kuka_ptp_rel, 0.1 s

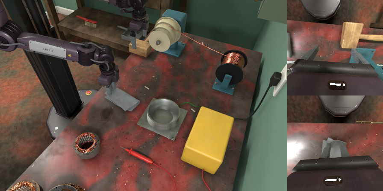R joints -2 4 -28 80 -12 -76 34, 379 -65 22, -1 0 -100, -10 99 0, 30. L joints -12 1 -3 106 6 -94 -3, 388 216 135, 0 0 -100, 0 100 0, 110. Torso joints 886. Camera 830 -595 762, -30 58 -76, 89 46 -1

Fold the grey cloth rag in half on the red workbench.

R: PTP_REL {A1 0.07, A2 0.00, A3 -0.11, A4 -0.30, A5 0.09, A6 0.24, A7 0.01}
